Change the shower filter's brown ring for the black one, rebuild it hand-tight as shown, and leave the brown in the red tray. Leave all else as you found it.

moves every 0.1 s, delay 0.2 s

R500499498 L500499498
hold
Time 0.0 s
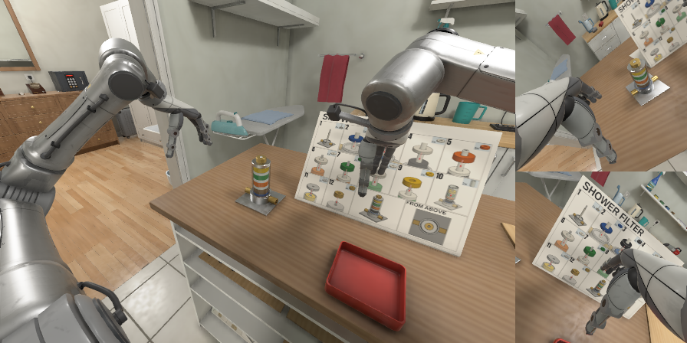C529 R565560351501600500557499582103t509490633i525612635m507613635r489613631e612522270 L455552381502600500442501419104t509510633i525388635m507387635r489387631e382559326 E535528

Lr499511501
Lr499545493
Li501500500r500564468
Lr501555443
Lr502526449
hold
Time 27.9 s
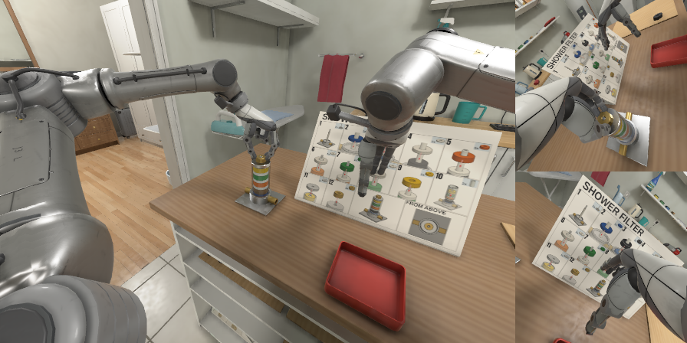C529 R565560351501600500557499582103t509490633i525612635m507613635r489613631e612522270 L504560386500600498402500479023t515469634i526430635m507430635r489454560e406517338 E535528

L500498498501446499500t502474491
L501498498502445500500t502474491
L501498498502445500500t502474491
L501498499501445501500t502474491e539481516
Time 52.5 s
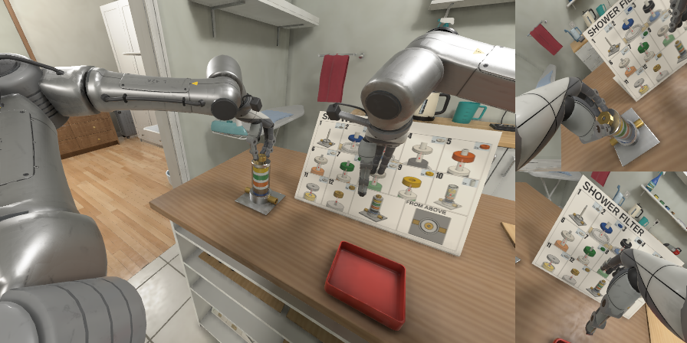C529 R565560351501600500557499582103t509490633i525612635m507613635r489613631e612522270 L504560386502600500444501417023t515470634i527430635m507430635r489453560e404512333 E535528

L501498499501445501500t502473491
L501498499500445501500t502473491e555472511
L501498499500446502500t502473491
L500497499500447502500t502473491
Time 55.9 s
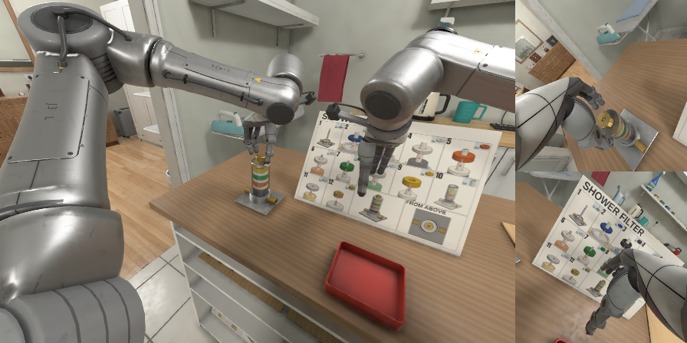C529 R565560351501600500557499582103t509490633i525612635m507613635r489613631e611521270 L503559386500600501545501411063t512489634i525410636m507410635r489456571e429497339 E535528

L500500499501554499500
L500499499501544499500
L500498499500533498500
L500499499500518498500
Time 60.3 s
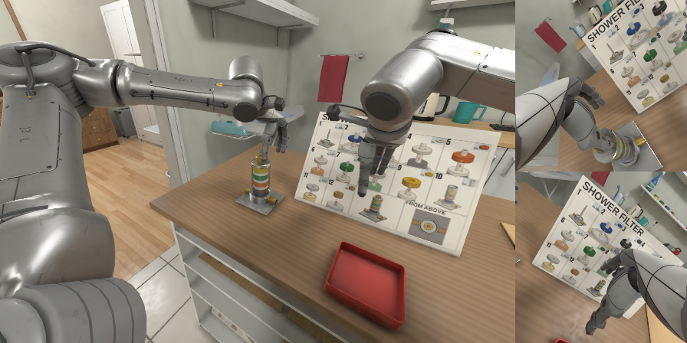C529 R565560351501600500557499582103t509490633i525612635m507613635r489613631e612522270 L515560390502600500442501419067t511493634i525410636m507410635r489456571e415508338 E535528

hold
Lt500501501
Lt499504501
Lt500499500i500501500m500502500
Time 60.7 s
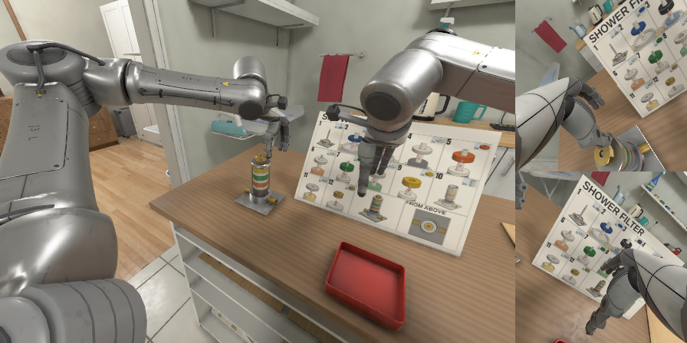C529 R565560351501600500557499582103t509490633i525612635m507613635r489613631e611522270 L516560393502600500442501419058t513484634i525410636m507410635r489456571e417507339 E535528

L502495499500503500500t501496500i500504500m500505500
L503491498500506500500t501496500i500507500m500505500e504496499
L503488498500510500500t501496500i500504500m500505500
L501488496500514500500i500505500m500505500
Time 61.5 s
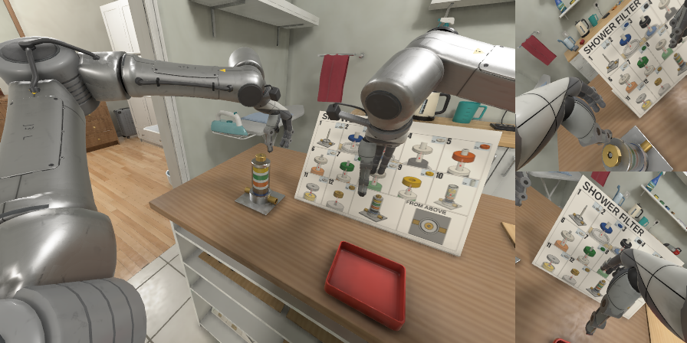C529 R565560351501600500557499582103t509490633i525612635m507613635r489613631e612521270 L517555393502600500427501432045t514479634i525417636m507418635r489456571e416506338 E535528

L494498495500519500500t499506501i500499500m500499500r500500501
L494499495500519499500e499502501
L494499496500519500500m500498501
L494499496500518500500
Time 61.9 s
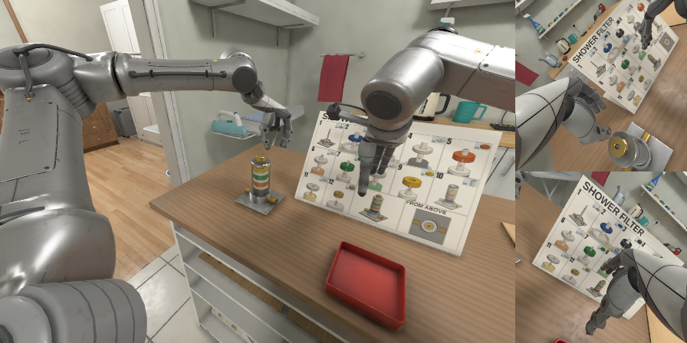C529 R565560351501600500557499582103t509490633i525612635m507613635r489613631e612521270 L515554391502600500411501454035t515473633i525422635m507421634r489456570e414509338 E535528

L494499495500518500500
L494499495500519500500
L494499495500519500500
L494499495500519500500
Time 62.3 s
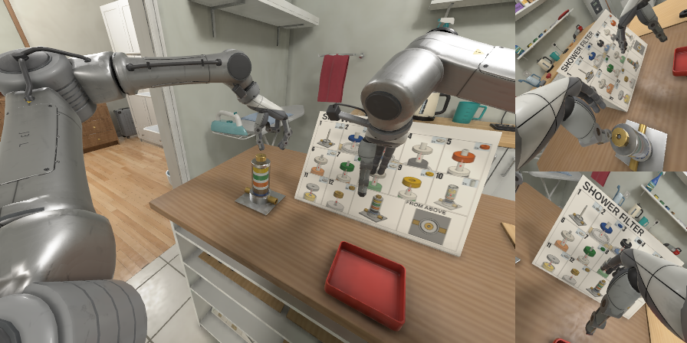C529 R565560351501600500557499582103t509490633i525612635m507613635r489613631e612522270 L512554390502600499402502479043t514479634i525420635m507419635r489456571e413510338 E535528

L494499496499519501500
L494498496499519501500
L495498496500519500500e512499507
L495498495500519500500
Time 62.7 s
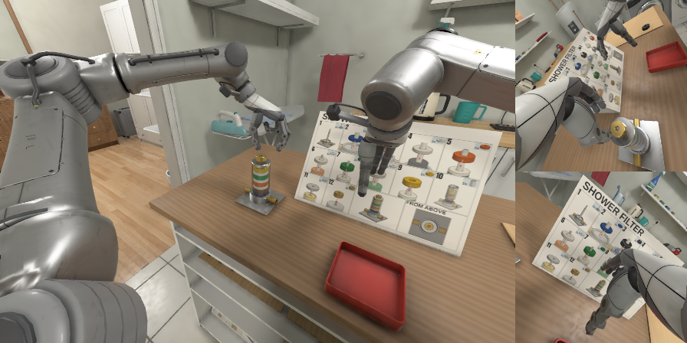C529 R565560351501600500557499582103t509490633i525612635m507613635r489613631e612522270 L510554388502600499400502506043t514479634i525420635m507419635r489456571e414512340 E535528

L495498495500518501500
L494500495500518501500
L494500495500519500500
L493500495499519500500
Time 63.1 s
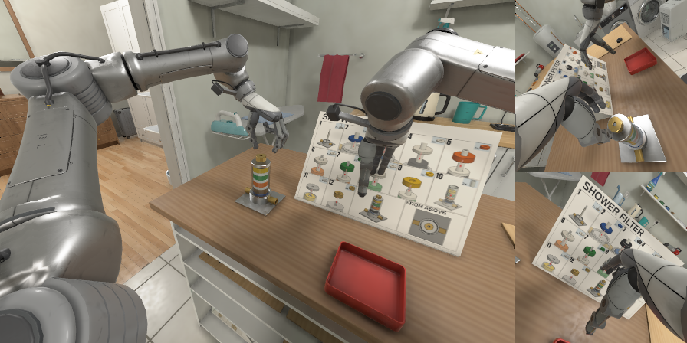C529 R565560351501600500557499582103t509490633i525612635m507613635r489613631e612522270 L507554387501600499405502532043t514479634i525420635m507419635r489456571e418512342 E535528

L495499496500519501500
L496500497500519501500
L499500498500519501500e521500509
L500502499500518501500
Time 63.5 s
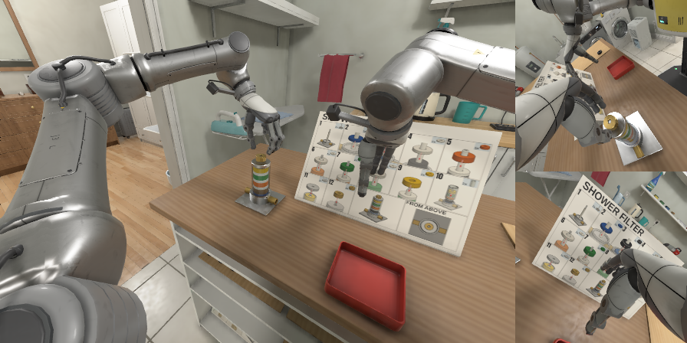C529 R565560351501600500557499582103t509490633i525612635m507613635r489613631e612522270 L505554385501600498417502556043t514479634i525420635m507419635r489456571e421513345 E535528

L501502498500519501500
L500503498500519501500
L500502498500519500500
L500502498500518500500
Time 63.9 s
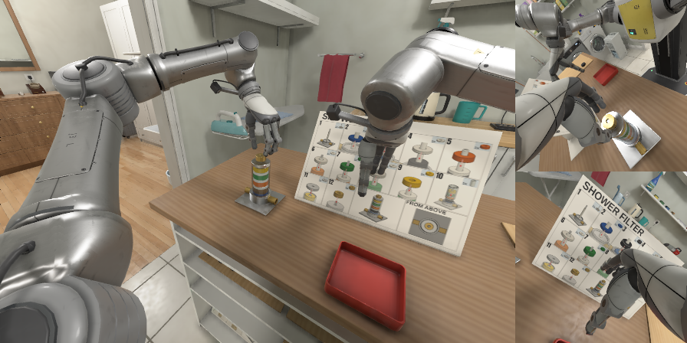C529 R565560351501600500557499582103t509490633i525612635m507613635r489613631e612521270 L504555385500600498436501576043t514479634i525420635m507419635r489456571e428514348 E535528

L500502498500519501500e522501507
L501503499500519501500
L502504499500517501500
L501506498500515501500
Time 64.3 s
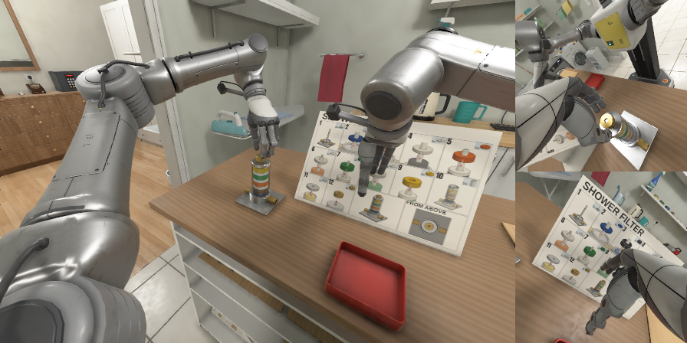C529 R565560351501600500557499582103t509490633i525612635m507613635r489613631e612521270 L504556385500600498458502591043t514479634i525420635m507419635r489456571e435515351 E535528

L500506498500512500500
L500504498501509500500
L500502498
hold
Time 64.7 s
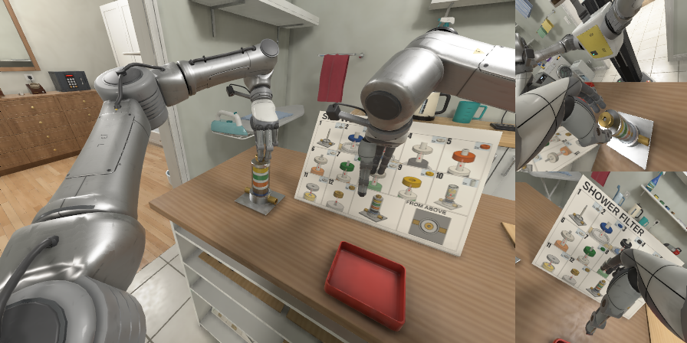C529 R565560351501600500557499582103t509490633i525612635m507613635r489613631e611521270 L504559385499600498478502597043t514479634i525420635m507419635r489456571e440516353 E535528

hold
hold
Lt501496500i500502500m500503500
Lt501494500i500504500m500505500
Lm500505500
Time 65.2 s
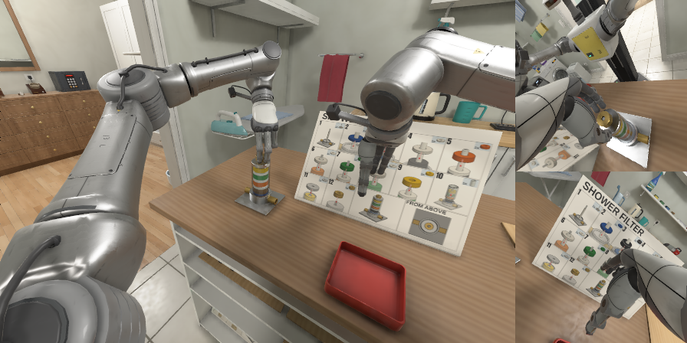C529 R565560350501600500557499582103t509490633i525612635m507613635r489613631e612521270 L504560385499600499483501599043t514479634i525420635m507419635r489456571e441516353 E535528

Lt501496500i500504500m500505500
Lt501496500i500504500m500505500
Lm500505500
Lt501496500i500504500m500505500
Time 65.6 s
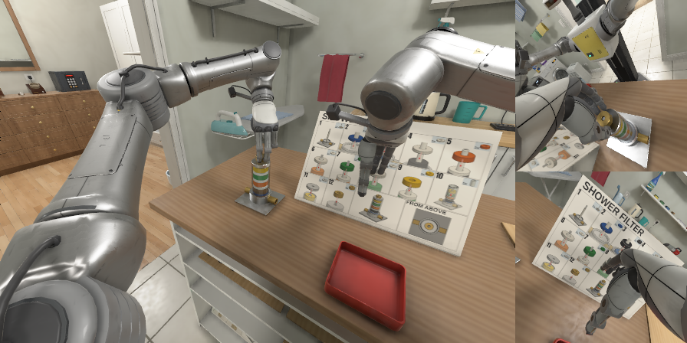C529 R565560350501600500557499582103t509490633i525612635m507613635r489613631e612521270 L504560385499600499483501599032t515473634i525424635m507426635r489456571e441516353 E535528

Lt500501500i500504500m500505500
Lm500500499
Lt500495499i500501500m500503499
Lt502482496i499505499m500507497r500500498
Lt503474492i499510497m499513495r500500497
L500499499500494500500t502480494i499509497m499511496r500500497
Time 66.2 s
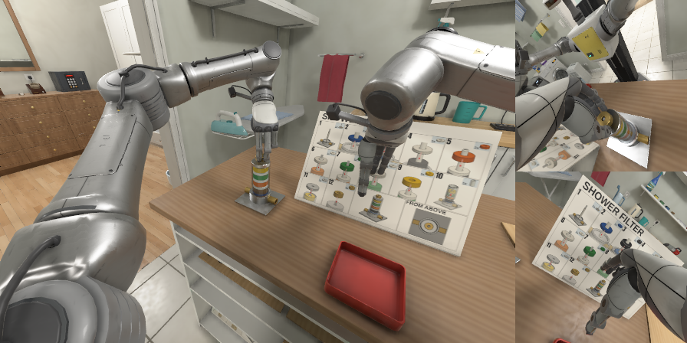C529 R565560351501600500557499582103t509490633i525612635m507613635r489613631e612521270 L504560385499600499483501599027t515472634i525429635m507429635r489456571e441516353 E535528

L500498498500483500500t501481494i499510497m500512496r500500497
L500498498500469500500t501481495r500500497e478496493
L500498498500455500500t501481495m500511496r500500497
L499498499500445500500t502478493i498511497m499512495r500499497e454494481
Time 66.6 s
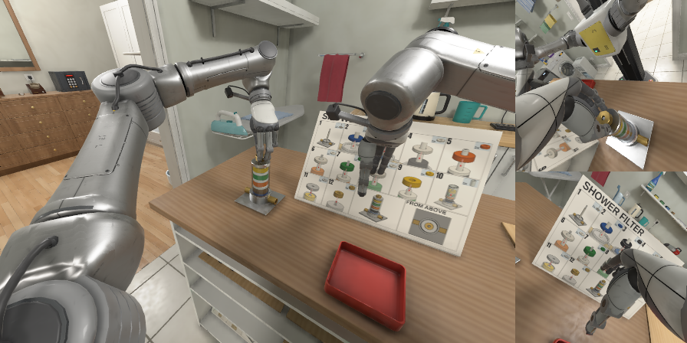C529 R565560350501600500557499582103t509490633i525612635m507613635r489613631e611521270 L504560385499600499468501595023t515469634i526429635m507430635r489456567e438516353 E535528

L499498499500442499500t502475492i498512497m499513495r500499497
L499498498501442499500t502472490i498513496m499514494r500499497
L500498498501442499500t502472490r500499497e456499473
L500498498501442499500t502473491m500515494
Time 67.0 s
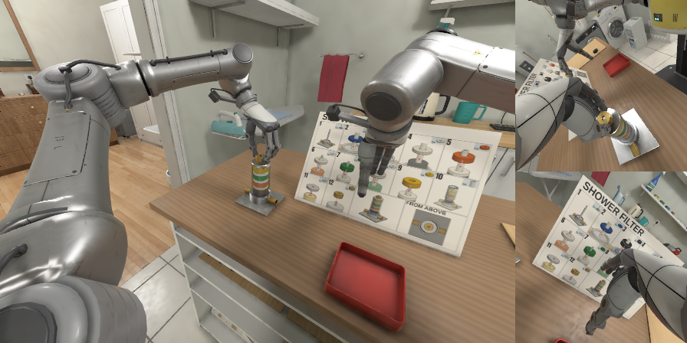C529 R565560351501600500557499582103t509490633i525612635m507613635r489613631e612522270 L504560386499600498412500547023t515469634i526430635m506431635r489455563e421514345 E535528

L500498498501443498500t502473491r500499498
L500498498502445498500t502473491r500499499
L500498497502445499500t502473490
L501498497501444500500t502473490e503493499
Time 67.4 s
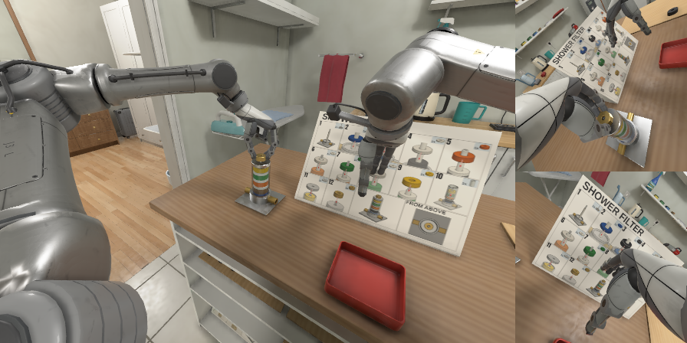C529 R565560351501600500557499582103t509490633i525612635m507613635r489613631e612522270 L504560386501600498405500468023t515469634i526430635m507431635r489454560e406514336 E535528

L501498498501443500500t502473491
L501497498502443500500t502473491
L501497498502442500500t502473491e538478514
L501497499501442501500t502473491
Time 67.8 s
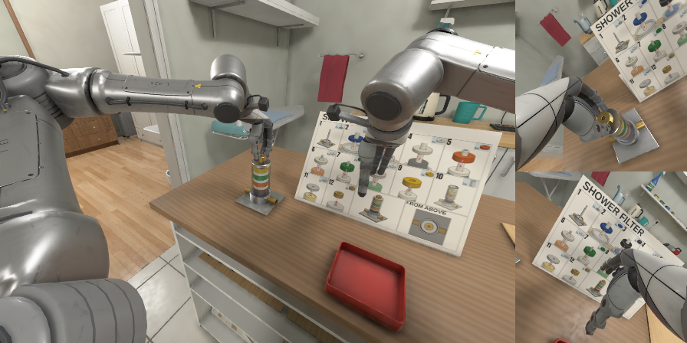C529 R565560351501600500557499582103t509490633i525612635m507613635r489613631e612522270 L504560386502600499456500410022t515469634i526430635m507431635r489454560e405512334 E535528

L501497499501442501500t502473490e556472513
L501498499501442502500t502473490
L501497499500441502500t502473490
L501497499500446502500t502473490e558480505
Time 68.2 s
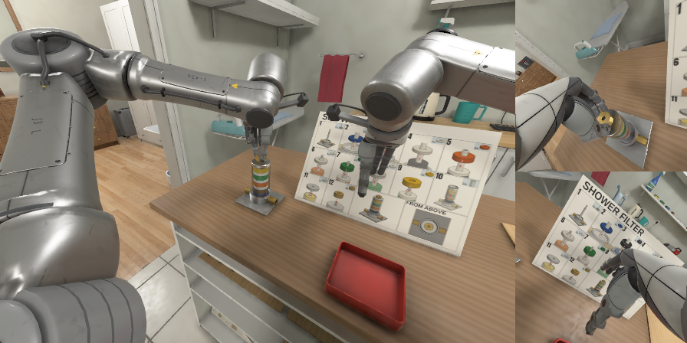C529 R565560351501600500557499582103t509490633i525612635m507613635r489613631e612522270 L503560386503600501525500403022t515469634i526430635m507431635r489454560e421503339 E535528

L501498499500456502500t502473490e549479498
L501497499501470502500t502472490
L500497499501485501500t502473490
Lt502473490
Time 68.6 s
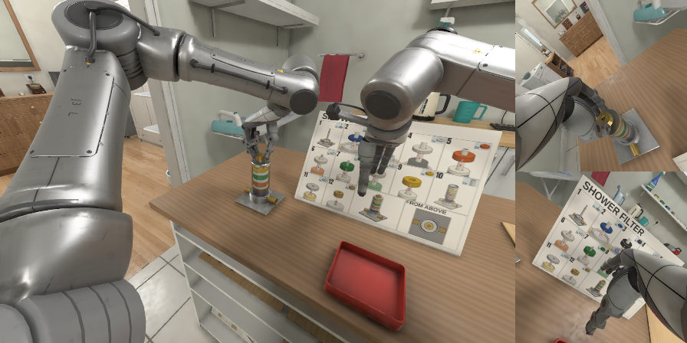C529 R565560351501600500557499582103t509490633i525612635m507613635r489613631e611521270 L503559386501600501587500450022t515469634i526430635m507431635r489454560e442495341 E535528

Lt502473490
L500498499500500501500t502473490
L500495499t502473490
L500487499t502473490e505493496
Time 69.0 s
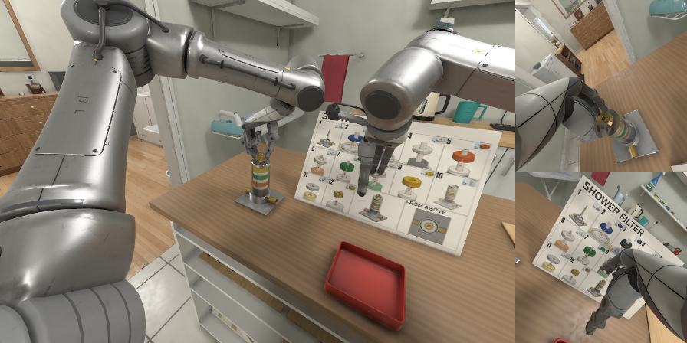C529 R565560351501600500557499582103t509490633i525612635m507613635r489613631e611521270 L503559386500600502590501457022t515469634i526430635m507431635r489454560e445493341 E535528

L498481499500503500500t502473490e502488491
L493481499501508500500t502473490e492488489
L486486498500513500500t501479493i498509497m499512495
L482490498500517500500t501480494m499511495
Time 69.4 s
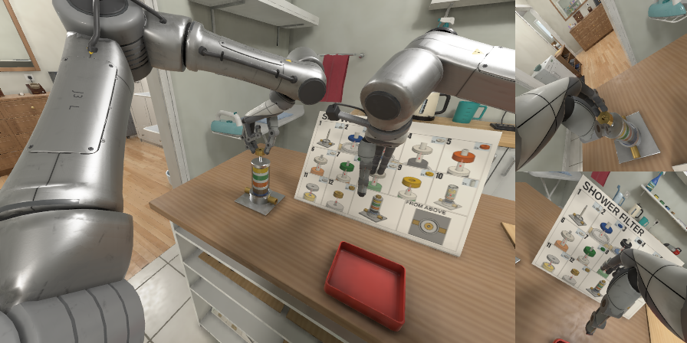C529 R565560351501600500557499582103t509490633i525612635m507613635r489613631e611521270 L502554386500600501589501454022t515469634i526430635m507431635r489454560e446491338 E535528

L481495499500519500500t501477493i498510497m499513495
L481501500501520500500t501474492i498512497m500514494
L482506499501520500500t502472490i498512496
L482509498500519500500t501473490
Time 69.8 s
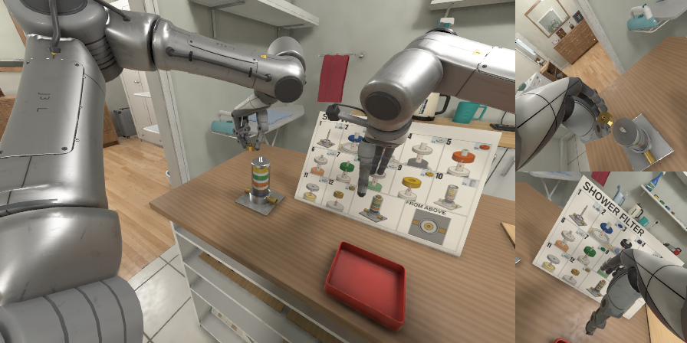C529 R565560351501600500557499582103t509490633i525612635m507613635r489613631e612522270 L495552386500600501575501434023t515469634i525430635m506431635r489454560e434491336 E535528

L482510498500519500500t501473490
L482510499500519500500t501473490
L482510499500519500500t501473490
L483509498500519500500t501473490m499515493
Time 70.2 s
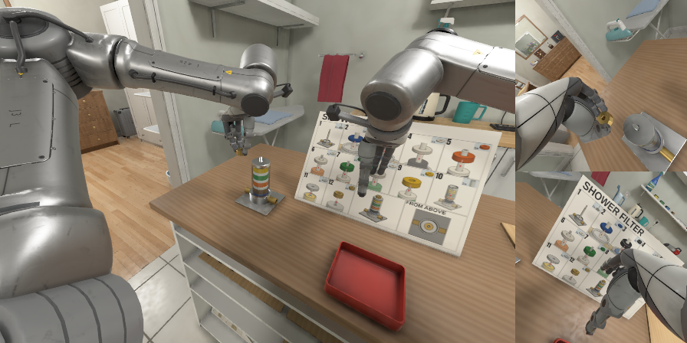C529 R565560351501600500557499582103t509490633i525612635m507613635r489613631e612522270 L488556387500600502554501416022t515469634i525430635m507431635r489454560e419498335 E535528

L483509498500520500500t501473490
L482510498500520499500t501473490
L481511498500519499500t501473491
L481510499500519500500t501473491
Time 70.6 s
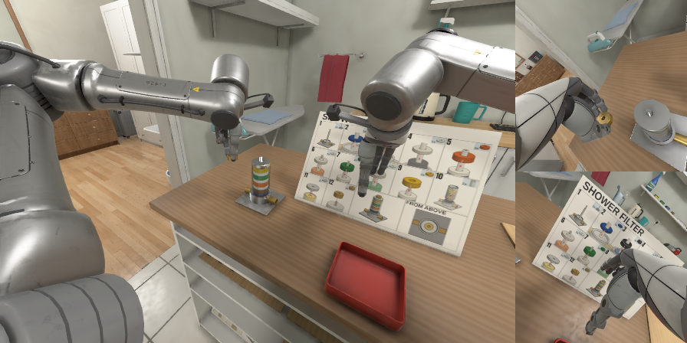C529 R565560351501600500557499582103t509490633i525612635m507613635r489613631e612522270 L481560387500600501529501404022t515469634i525430635m506431635r489454560e405508332 E535528

L482509499500519500500t501473491
L482509499500519500500t501473491
L483510499501519499500t501473491m500514494
L485514499501519499500t501473491
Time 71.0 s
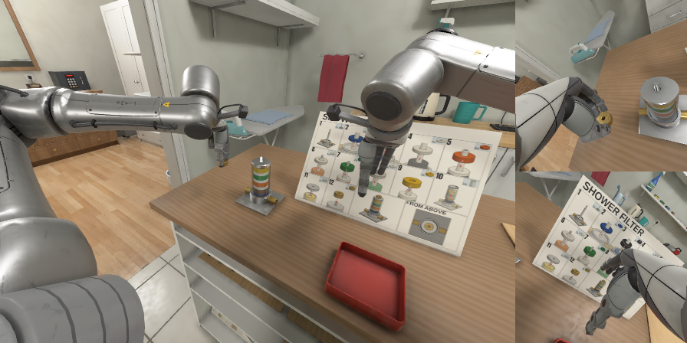C529 R565560351501600500557499582103t509490633i525612635m507613635r489613631e612522270 L474565387501600501502501400022t515469634i525430635m506431635r489454560e393519326 E535528

L488519500500519500500t501473491
L493525501500520500500t500472491
L496528501500520500500t500472490
L497530501500519499500t500472490
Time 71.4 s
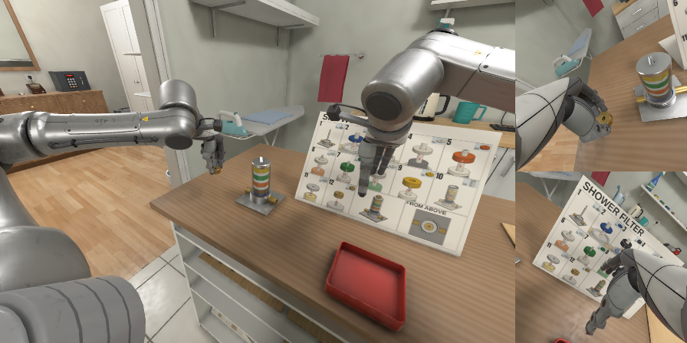C529 R565560351501600500557499582103t509490633i525612635m507613635r489613631e612522270 L469571387501600501478501403022t515469634i525430635m507431635r489454560e384529319 E535528

L497529501500518499500t500472490
L498529501500516499500t500473490
L499527501500513500500t500473490
L500524499t500473490
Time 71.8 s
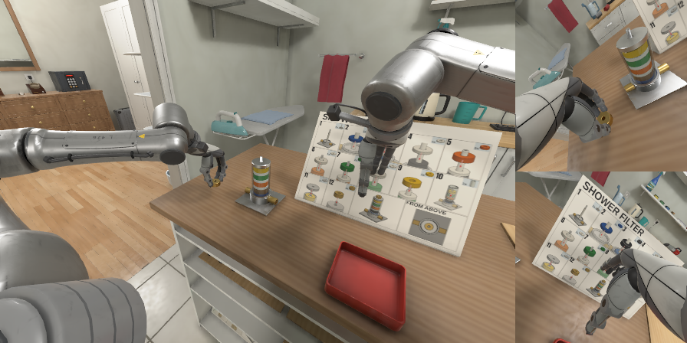C529 R566560351501600500557499582103t509490633i525612635m507613635r489613631e612522270 L467585388502600501449501414022t515469634i525430635m507431635r489454560e380533315 E535528

L501518498t500473491
L501509497t500473491
Lt500473491
Lt500473490
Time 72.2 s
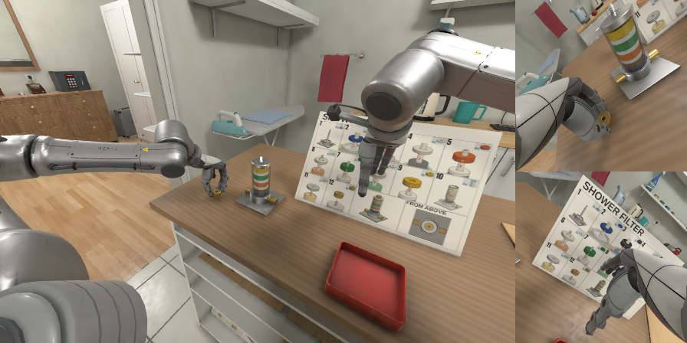C529 R566560351501600500557499582103t509490633i525612635m507613635r489613631e612522270 L467594389501600500442501419022t515469634i525430635m507431635r489454560e380533315 E535528

L500498499t500472490
Lt500472490
Lt500473490
L501498499t500473490
L501498500t499473490
Lt499473491
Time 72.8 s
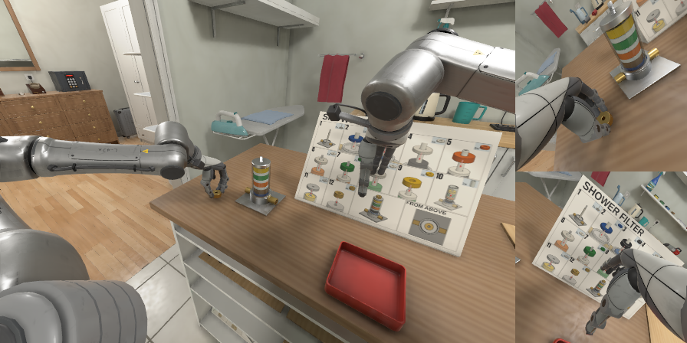C529 R566560351501600500557499582103t509490633i525612635m507613635r489613631e612522270 L467594389502600500442501418022t515469634i525430635m507431635r489454560e380533315 E535528

Lt499473491
Lt499473491
Lt499473490
L500499498t499472490
L500500498t499472490
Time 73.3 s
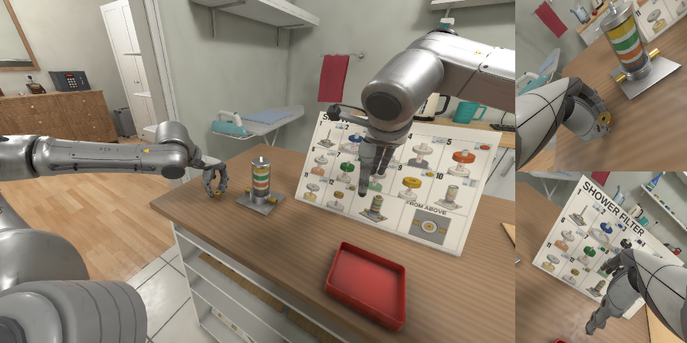C529 R565560351501600500557499582103t509490633i525612635m507613635r489613631e612522270 L467594389502600500442501418022t515469634i525430635m507431635r489454560e380533316 E535528

L500503498t499473490
L500504499t499473490
L500504499t499473490
L499503499t499473491
L500502498t499473491
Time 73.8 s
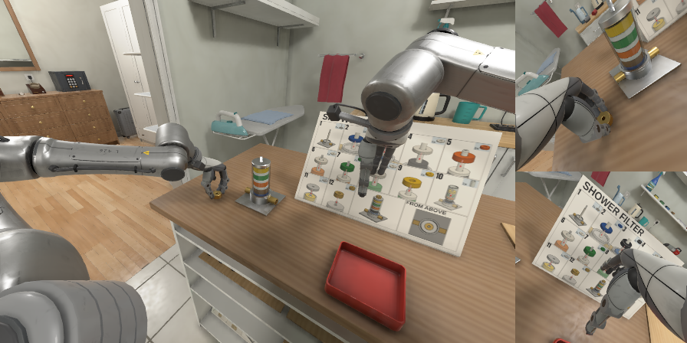C529 R565560351501600500557499582103t509490633i525612635m507613635r489613631e612522270 L467595389502600500442501418022t515469634i525430635m507431635r489454560e380533316 E535528

L500500498t499473491
Lt499473490i499511497
Lt499472490
Lt499476492i499510497m500512495
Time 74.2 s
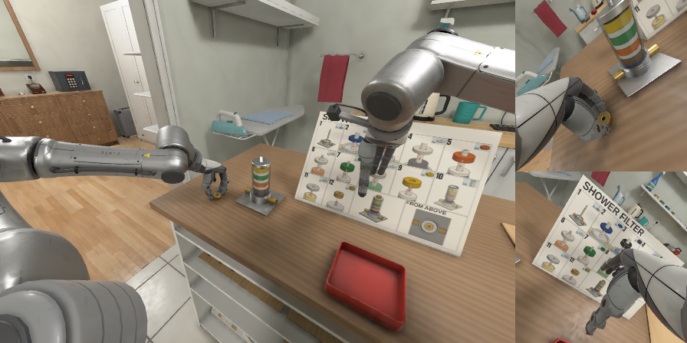C529 R565560351501600500557499582103t509490633i525612635m507613635r489613631e612522270 L467597389502600500442501418022t515469634i525430635m507431635r489454560e380533316 E535528

Lt499490498i499504499m500505498
Lt500501500i499500500m499500500
Li499499500m499500500
Lt500500499m500499500
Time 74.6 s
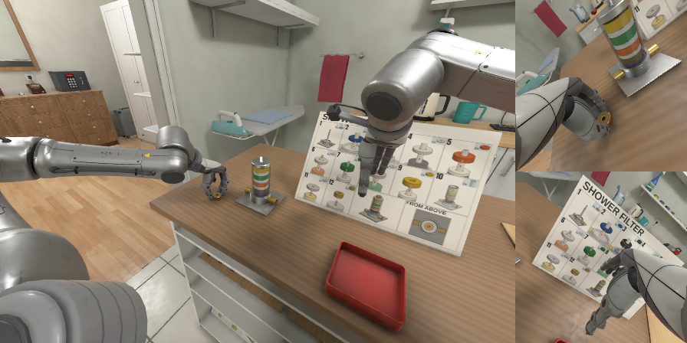C529 R565560351501600500557499582103t509490633i525612635m507613635r489613631e612522270 L467597389502600500442501418023t515470634i526430635m507431635r489454560e380533316 E535528

Lt500500499i500499500
Lt500501500i500498500m501498500
Lt499505500i500493500m500493500r500501502
Lt499508500i500491500m500490499r500501506
